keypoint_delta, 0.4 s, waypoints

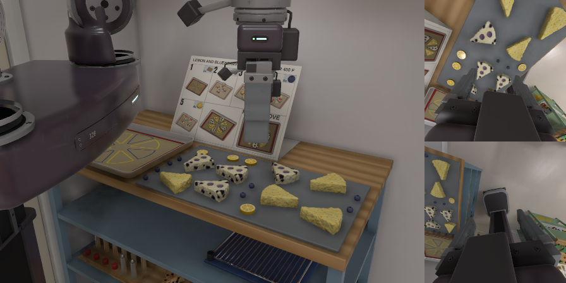R 56 156 467, 0 100 0, -11 0 -99, 94. L 113 308 865, 0 100 -1, -9 -1 -100, 84. Base. Camera 480, 0 37 93, 100 1 0

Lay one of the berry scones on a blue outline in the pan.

R500500500 L448611532501501502498500502 B500500500
